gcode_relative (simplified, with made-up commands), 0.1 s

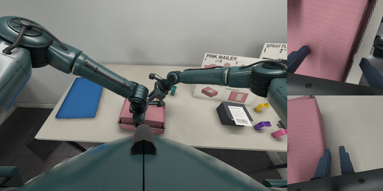R 524 -37 74, 10 53 -84, 99 -13 3, 18. L 381 12 96, 15 -2 -99, -98 13 -15, 110. Base. Head 0 50. Camera 106 0 593, 64 0 -77, 0 -100 0

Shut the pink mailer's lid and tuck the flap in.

T2 G91 G1 X-0.6 Y0.3 Z-3.4 A0.0 B0.0 C0.0 S109.8
